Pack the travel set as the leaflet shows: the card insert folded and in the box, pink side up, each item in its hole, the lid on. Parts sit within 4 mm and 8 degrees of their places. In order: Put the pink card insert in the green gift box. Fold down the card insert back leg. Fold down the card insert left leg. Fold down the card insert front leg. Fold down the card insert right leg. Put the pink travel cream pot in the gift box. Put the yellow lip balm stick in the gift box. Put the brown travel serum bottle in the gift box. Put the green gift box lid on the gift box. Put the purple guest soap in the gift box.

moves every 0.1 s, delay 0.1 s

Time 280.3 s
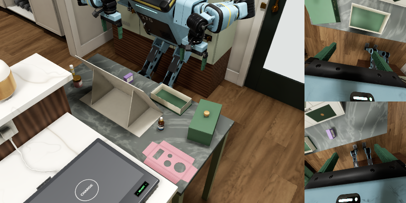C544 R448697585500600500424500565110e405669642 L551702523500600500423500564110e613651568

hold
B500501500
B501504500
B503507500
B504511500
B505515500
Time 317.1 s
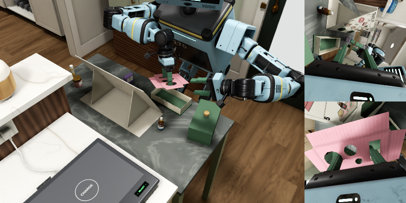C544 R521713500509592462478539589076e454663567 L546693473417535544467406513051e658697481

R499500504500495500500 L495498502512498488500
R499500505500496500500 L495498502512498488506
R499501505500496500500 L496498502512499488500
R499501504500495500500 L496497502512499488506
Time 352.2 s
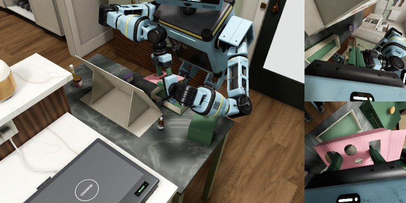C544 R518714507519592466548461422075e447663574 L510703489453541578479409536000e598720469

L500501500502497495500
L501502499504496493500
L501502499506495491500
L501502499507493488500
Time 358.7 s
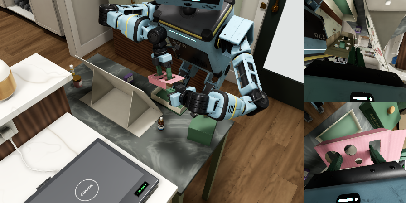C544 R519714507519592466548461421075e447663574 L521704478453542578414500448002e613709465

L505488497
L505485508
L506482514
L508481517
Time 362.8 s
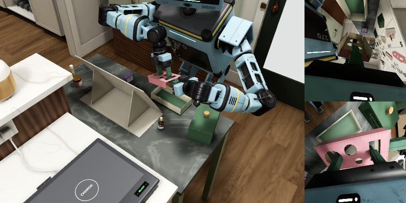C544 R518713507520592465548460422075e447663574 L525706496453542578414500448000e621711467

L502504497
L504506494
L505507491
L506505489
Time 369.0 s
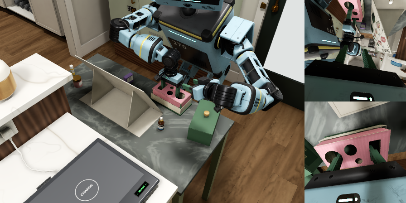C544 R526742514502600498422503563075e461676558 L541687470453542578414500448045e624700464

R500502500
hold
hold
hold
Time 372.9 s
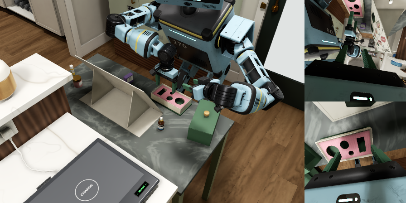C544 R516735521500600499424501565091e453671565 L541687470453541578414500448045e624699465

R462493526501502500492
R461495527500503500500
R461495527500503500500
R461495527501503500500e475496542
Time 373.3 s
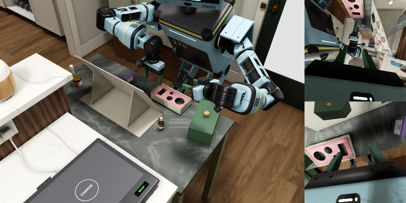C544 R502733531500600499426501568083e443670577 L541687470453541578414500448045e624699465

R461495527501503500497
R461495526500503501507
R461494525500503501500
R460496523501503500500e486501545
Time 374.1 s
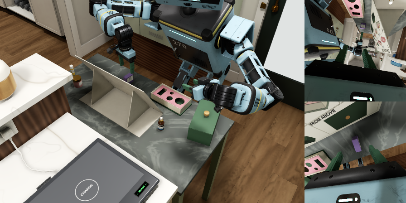C544 R466729551501600499434501575080e427671616 L541687470453541578414500448045e624700465

R455500514501506501500e499503532
R454500514501506500500
R454498514500506500497
R455498515500505501500
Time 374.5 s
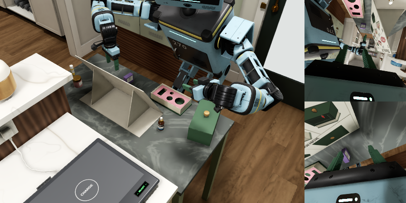C544 R443729558501600500442501581073e427674634 L541687470453541578414500448045e624700464

R455499515500505501500e502503520
R455500512500506500500
R455501507500506500500
R458504499500505501500
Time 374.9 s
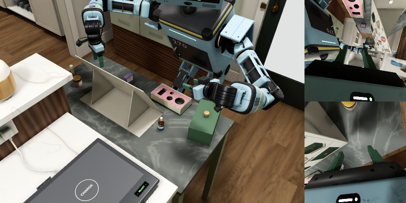C544 R426729563501600500448501585073e427675640 L541687471453542578414500448045e624699465

R460505490500505501497
R463508480500505500500e496499475
R465510473500505501500
R470509473500504501500
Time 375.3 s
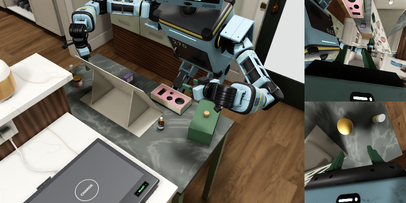C544 R408731557501600500454501589070e426676634 L541687471453542578414500448045e624699465

R476507477500503501500
R482505482500503501500
R488503487
R494502493
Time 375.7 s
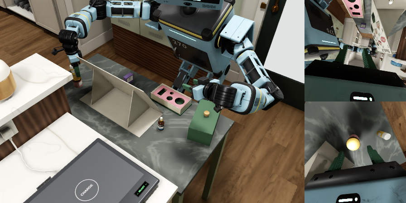C544 R399734548500600500459500591070e426677621 L541687470453542578414500448045e624699465

hold
hold
hold
R500502499500500500503
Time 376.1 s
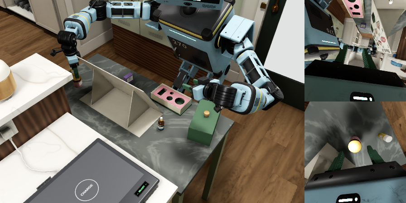C544 R398735547500600500459500591070e426678619 L541687470453542578414500448045e624699465

R499505499500500500495
R499508499500500500495
R500510499500500500495
R500514499
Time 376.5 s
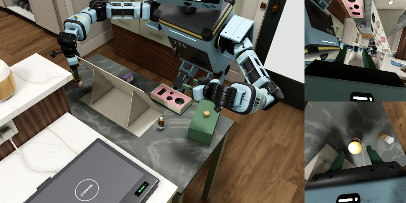C544 R397737547500600500459500591067e426678618 L541687470453542578414500448045e624699465

R499516499500500500495
R499515500
R500512500e500501500
R500509500
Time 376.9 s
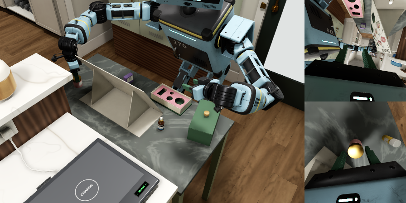C544 R397744546500600500459500591058e426681617 L541687470453542578414500448045e624699465

R500505500
R500502500
R500501500500500500503
hold
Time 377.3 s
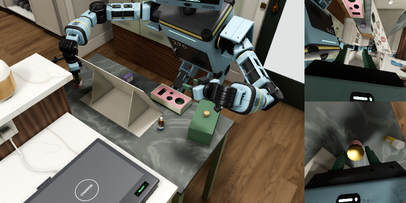C544 R397746546500600500459500591058e426681617 L541687470453542578414500448045e624700465

R500500500500500500495
hold
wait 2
R500500500500500500495
hold
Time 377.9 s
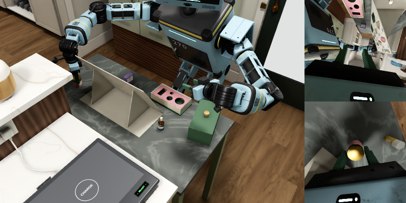C544 R397746547500600500459500591048e426681617 L541687470453542578414500448045e624700465

R500500500500500500495
hold
R500500500500500500495
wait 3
R500494500
R501487501
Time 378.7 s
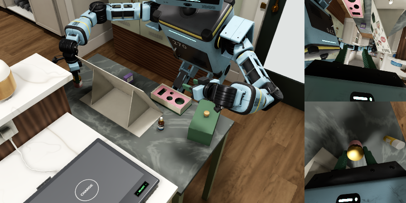C544 R397746547500600500459500591047e426681617 L541687470453542578414500448045e624700465

R503480502
R506477505
R513476510500499500500
R520478516500498500500
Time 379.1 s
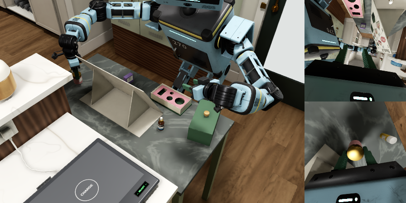C544 R398738548500600500459500591047e426678620 L541687470453541578414500448045e624700465

R526481521500498499500
R530485524500497499500
R532487524500497500500
R534489522500497499500e504495526
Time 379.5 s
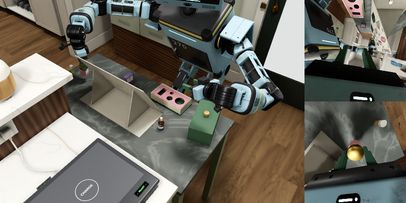C544 R409730556500600500456500590047e426676632 L541687470453541578414500448045e624700465

R536491513500497499500
R538495505501497499500
R540497496501496499500
R541498490500496500500
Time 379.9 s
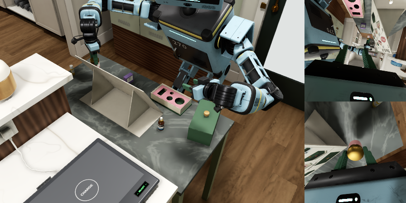C544 R427726562500600500451500587047e427674639 L541687470453541578414500448045e624700465

R542499487500496500500
R542499487500496499500e499492481
R541499487500496499500
R541498487500496500500
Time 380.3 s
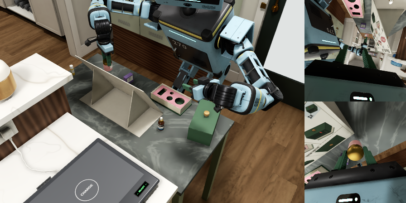C544 R443726558500600500446500584047e427672633 L541687470453542578414500448045e624700464

R541499487500496500500
R541499487500497500500
R541499487500497499500
R541499486500496499500e505492466
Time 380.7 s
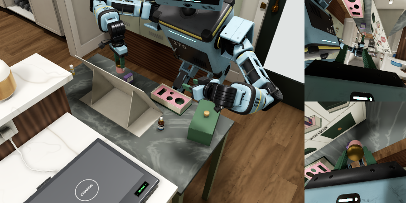C544 R461725552499600500442500581047e427670621 L541687470453542578414500448045e624700464

R540500484
R539500482500498500500
R538500479
R536499476e515492459
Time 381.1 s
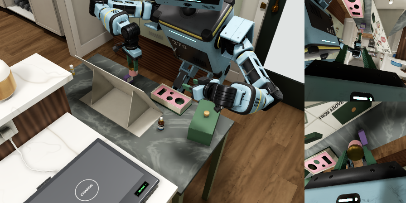C544 R479725546500600500439500579047e430667605 L541687470453542578414500448045e624700465

R536500475
R535501475
R535502475
R536501474e524496463
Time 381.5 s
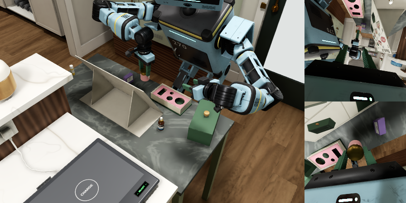C544 R494725535500600501438499579047e438665587 L541687470453542578414500448045e624700464

R536500475
R535500475
R534500475
R534500475
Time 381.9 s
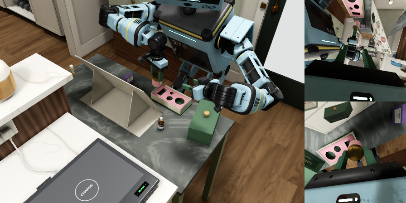C544 R510725524500600501438499579047e450664571 L541687470453542578414500448045e624700465

R534500475
R535501475499499500500e533499475
R534504476
R531507478
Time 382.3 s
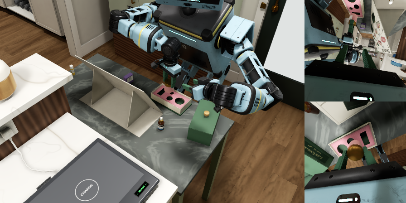C544 R527726512500600500438500578047e468665556 L541687470453542578414500448045e624700465

R523511483
R515514488
R509515494
R505513497
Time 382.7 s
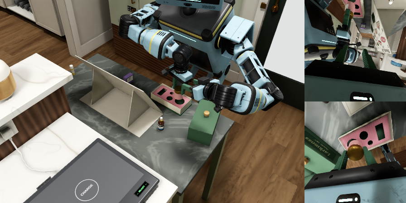C544 R536730505500600500438500578047e475668551 L541687470453542578414500448045e624700465

R501507498
hold
R500500500
hold
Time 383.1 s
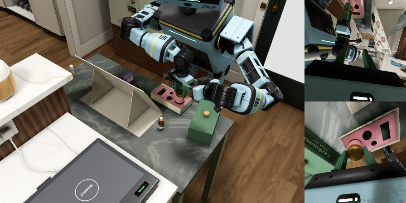C544 R537734505500600500438500578047e476670550 L541687470453542578414500448045e624700465

hold
R500501500
hold
R500502500
R500503500
R500504500
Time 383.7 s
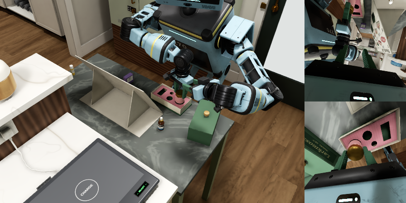C544 R537735505500600500438500578047e476670550 L541687470453542578414500448045e624700465

R500504500
R500504500
R500503500
R500503500
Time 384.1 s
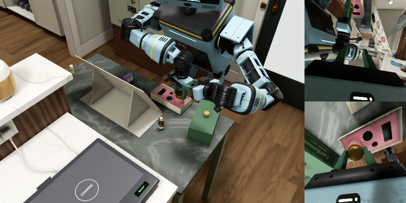C544 R537737505500600500438500578047e476671550 L541687470453542578414500448045e624700465

R500502500
hold
R500500500
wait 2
R500502500
R500504500
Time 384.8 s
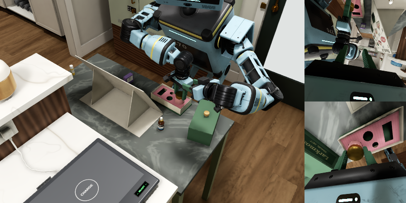C544 R537737505500600500438500578047e476672550 L541687470453542578414500448045e624700465

R500506500
R500508500
R500508500
R500507500
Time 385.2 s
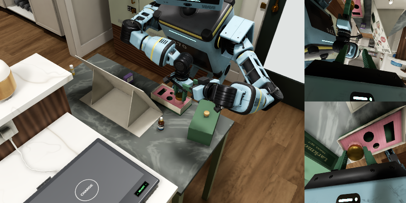C544 R537740505500600500438500578047e476673550 L541687470453542578414500448045e624700465

R500506500
R501506500
R500505500
R500503500
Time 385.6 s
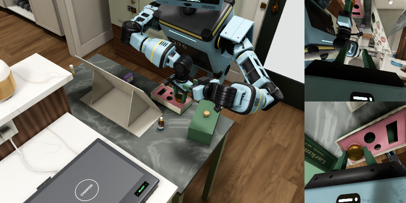C544 R538743505500600500438500578047e476675550 L541687470453542578414500448045e624700465

R499502500
hold
R499503501
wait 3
Le505491499
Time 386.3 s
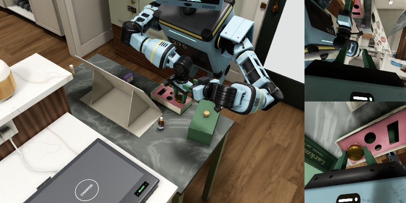C544 R538744505500600500438500578047e476675550 L541687470453542578414500448045e624700465

Re501499500 Le508484499
Le508483500
Le507484500
Le507484500
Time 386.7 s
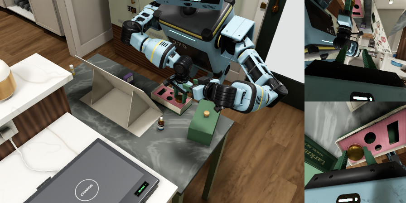C544 R538744505500600500438500578047e476674550 L541687471453541578414500449045e627695464

Le506485500
Le505485500
Le504486500
hold
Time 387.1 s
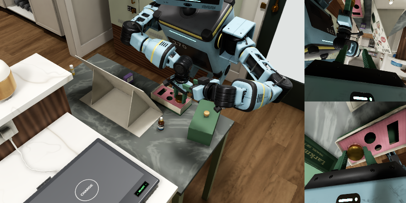C544 R538744505500600500438500578047e476675550 L541687471453541578414500449045e630688465

hold
hold
R500503500500500500514
R500503500500500500511
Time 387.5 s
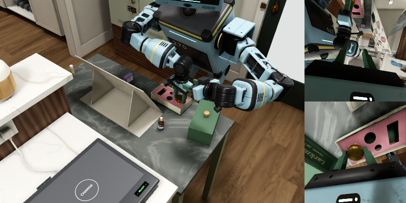C544 R538744505500600500438500578047e476675550 L541687470453541578414500448045e630686465

hold
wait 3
R500497500
R500494500
R500489500
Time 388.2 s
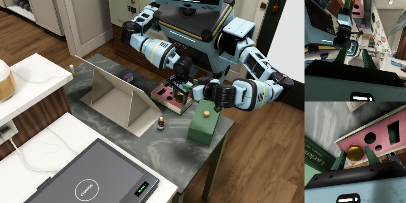C544 R538744505500600500438500578058e476675549 L541687470453542578414500448045e630686465

R499485501
R498484502 L500501500498502501500
R497485502500500500503 L499502500497504503500e496497499
R493486505 L499503500495507504500
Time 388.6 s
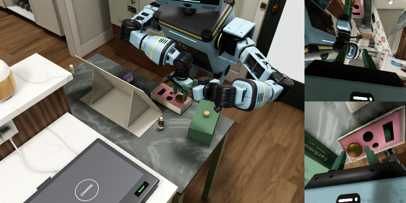C544 R537738505500600500438500578058e475672550 L541687470454542578414499449045e630686465

R487486510501501500495 L499505499493509505500
R478487516 L499507499492511507500
R472488520500501500497 L500508499490513508500
R468493524500502500500 L499508499489513508500
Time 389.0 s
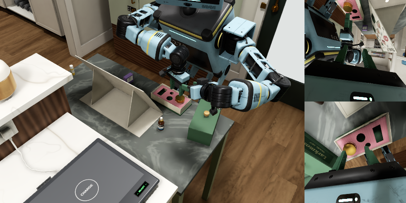C544 R531732509500600500438500579055e469668554 L541689470460546579408487462045e626686464

R465497526500502500500 L499508499490513508500
R464499527500502500500e467495529 L499508499490514509500
R463499527 L499508499489514509500
R464498526501502500503 L499508499489513508500
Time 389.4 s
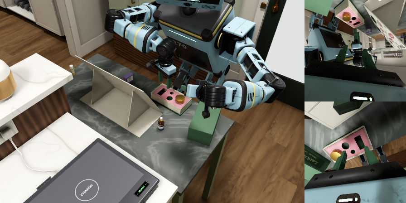C544 R516730520500600499441501581054e454666566 L540693469470554578406471484045e621686462

R463498526501502500496 L499508498490513508500
R463499526501502500495e473498537 L499508498490514508500e492497499
R462499526500502500494 L499508498490514508500
R463499526 L499508498489513509500
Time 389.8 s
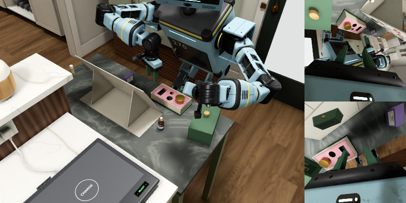C544 R500729531500600500443500582051e441665581 L540697469479563574410458509045e617686462

R463500527501502501500 L498509498489513509500
R463499526 L498508498489514508500
R462498525501502500500e485502545 L498508497490514508500
R461499523500502500500 L498508497490513508500
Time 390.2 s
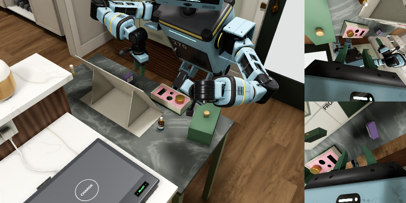C544 R483729543500600500445500584049e432667600 L539700468484573567420451535045e614686461

R461500521 L499508498489513508500
R460500519501502500503 L498508498489513509500
R459500518501502500497e496505538 L497509497490514509500
R458500517500502501500 L494509498490514508500
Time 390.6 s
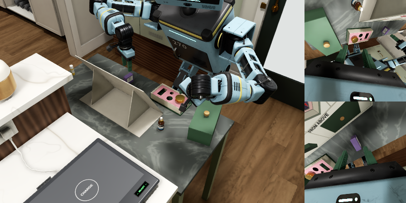C544 R466729552501600500447500585051e427670619 L538704467487581557436449558045e613687461

R457500516 L492509500489513508503
R458500517500502500500 L491510500489513508500
R458499518 L491510500490514509496
R458500517500502500500 L491510500490513509500
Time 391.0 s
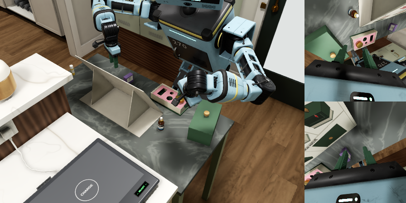C544 R447729559500600500450501586046e427673634 L535708466488588546457453577048e611687461

R458500517500502501503e504503521 L490510500490513509500
R458500517 L490509500490513508500e499501500
R458499517500502500495 L490509500489514508500
R458500517 L490509499489514509500
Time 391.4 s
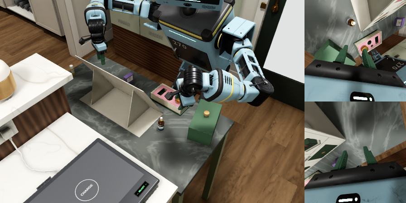C544 R429728567500600499452501587049e428675644 L531712466484592536479462590044e610689461

R458502516501502500495 L490511500490513509503
R458502512500502501500 L490510500490513509500
R458504508500502501500 L489512500490513508497
R458507502500502501500 L486517500490513508500
